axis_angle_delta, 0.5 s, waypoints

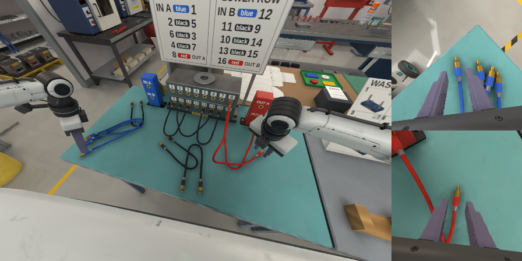R 447 -203 903, 20 -21 -96, -71 -70 0, 33. L 339 520 904, -24 20 -95, 64 77 -1, 34. Base. Head 10 52. Camera 144 13 1364, 61 11 -79, 17 -98 0

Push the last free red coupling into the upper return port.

right position: 0.6 -0.5 -2.9; rotation: 0.69 0.25 0.68 0.7
left position: 0.0 0.0 0.0
base: 0.0 0.0 0.0
head: 0.0 -0.1
